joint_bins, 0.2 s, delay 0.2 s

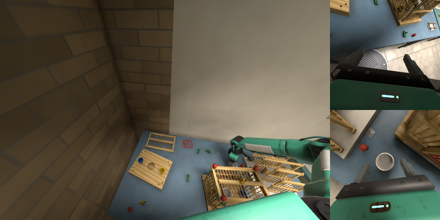R joints 54 66 -103 77 -102 56 -11, 414 -587 63, -21 -13 -97, -51 86 -1, 84. L joints -44 31 -44 132 4 -36 4, 113 14 168, 30 -66 -69, -70 -64 32, 110. Torso joints 851. Base. Head -10 40. Camera 135 -17 891, 75 -13 -64, -17 -98 0

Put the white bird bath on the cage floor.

126 126 128 125 129 126 127 194 128 128 128 128 128 128 128 255 128 128 128 128 128 128
